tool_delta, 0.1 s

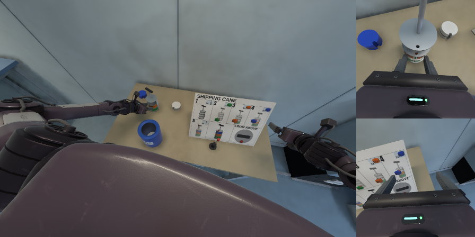R 485 486 232, 29 64 71, 93 0 -37, 110. L -210 685 506, 44 71 56, 79 0 -61, 44. Base. Camera 751, 0 86 51, 100 0 0

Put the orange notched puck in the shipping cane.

R500500500500500500500 L485493481502499499540 B500500500
